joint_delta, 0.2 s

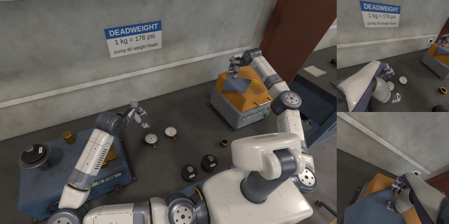R joints 106 28 -92 34 87 -68 10, 782 -351 1179, 0 0 -100, 100 -8 0, 30, tips 15 24 125, 21 69 125, 4 69 126, -12 70 122, -28 72 109. L joints 123 85 -90 118 109 -65 55, 456 274 1244, 4 -64 -77, -100 -5 0, 51, tips 15 -14 124, 21 -80 125, 4 -79 125, -12 -80 122, -27 -81 109. Torso joints 707. Base. Camera -92 311 1854, 68 -18 -72, -24 -97 1

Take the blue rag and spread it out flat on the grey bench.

R497498500495501501497499t500500500i500500500m500501499l500500500 L499498500499499500500501t499500500i500500500m500500500r500500500l500500501 B500500500
